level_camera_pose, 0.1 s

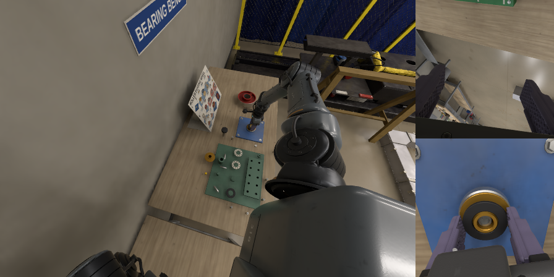R 333 849 597, 0 100 1, -13 1 -99, 54. L -114 525 -222, 33 76 -56, 52 35 78, 94. Base. Head -66 60. Camera 1765, 0 87 50, 100 0 0
R583712399500600501487501401054 L472631195533576444552535578094 B500500500 E500500

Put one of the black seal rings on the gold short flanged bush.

R583715399500600501487501401045 L472631194
